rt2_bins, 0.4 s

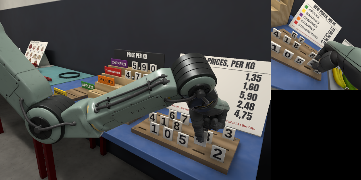R 621 -379 83, 15 3 -99, 97 19 15, 0, tips 19 47 149, 22 67 151, 8 52 85, -14 48 75. Base. Camera 189 -633 369, 56 77 -31, 81 -58 2

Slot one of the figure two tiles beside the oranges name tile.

0 128 161 188 127 128 128 255 128 128 128 128 128 128 128 128 126 128 129 127 128 128 128
